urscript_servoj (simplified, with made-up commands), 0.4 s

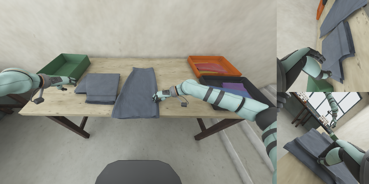R joints 59 60 -61 97 135 -46 -52, 492 -105 833, 3 34 -94, 10 94 34, 0, tips 11 30 105, 15 40 105, 4 39 106. L joints 59 101 -62 112 98 -29 -18, 525 387 933, 36 22 -91, -65 76 -7, 35, tips 13 -15 104, 17 -63 105, 3 -63 105. Torso joints 198. Base. Head 0 40. Camera 170 1 1317, 64 0 -77, 0 -100 0
right: servoj([1.0339, 1.0419, -1.0718, 1.6856, 2.3545, -0.8086, -0.9118])
right: rq_move(255)
right: set_thumb([0.011, 0.030, 0.105])
right: set_index([0.015, 0.040, 0.105])
right: set_middle([0.004, 0.039, 0.106])
left: servoj([1.0369, 1.7680, -1.0828, 1.9501, 1.7028, -0.5069, -0.3152])
left: rq_move(143)
left: set_thumb([0.013, -0.015, 0.104])
left: set_index([0.017, -0.063, 0.105])
left: set_middle([0.003, -0.063, 0.105])
set_torso([0.198])
set_base([0.000, 0.000, 0.0000])
set_head([-0.0002, 0.6976])

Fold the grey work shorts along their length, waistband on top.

right: servoj([1.0383, 1.0519, -1.0660, 1.6902, 2.3640, -0.8184, -0.9055])
right: set_thumb([0.014, 0.048, 0.099])
right: set_index([0.016, 0.030, 0.100])
right: set_middle([0.004, 0.034, 0.102])
left: rq_move(142)
set_base([0.000, 0.000, 0.0001])
